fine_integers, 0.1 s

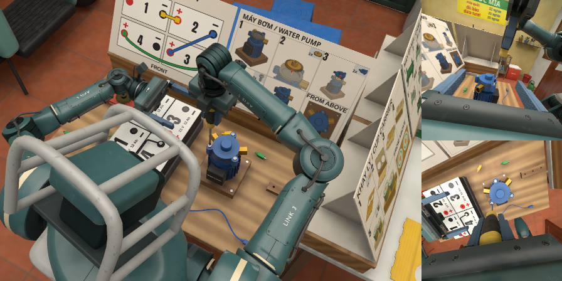R 438 19 319, 1 0 -100, -13 -99 0, 29. L 465 129 243, 0 -100 -1, -100 0 1, 110. Base. Camera -98 -231 1163, 48 22 -85, 47 -88 3
43825,1941,31882,31343,-2013,207,2880,46480,12946,24342,12173,-12074,12002,10971,0,0,0

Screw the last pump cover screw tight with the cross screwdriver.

43846,1917,31761,31342,-2020,202,6,46477,12943,24342,12174,-12075,12001,10972,-4,2,0
